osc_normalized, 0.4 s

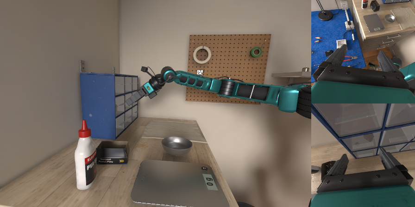R 380 -789 177, 56 -56 -61, -71 -71 0, 94. L 366 7 287, 30 -68 -67, -93 -37 -4, 94. Camera 708 -178 282, -60 -78 -17, -80 60 3

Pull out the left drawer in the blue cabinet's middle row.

[0.135, -0.148, -0.146, -0.014, -0.009, 0.001, -0.91, 0.000, 0.000, 0.000, 0.000, 0.000, 0.000, -1.00]
